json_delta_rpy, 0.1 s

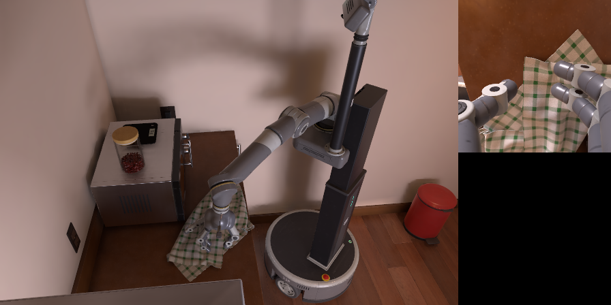R 78 800 1059, 0 14 -99, 81 58 8, 43, tips 0 -34 176, 30 32 178, 0 32 178, -30 125 157. Camera -479 1373 2166, 50 -58 -64, -77 -64 -1

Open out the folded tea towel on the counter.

{"arm": {"position": {"x": -0.2, "y": -0.3, "z": -8.5}}}
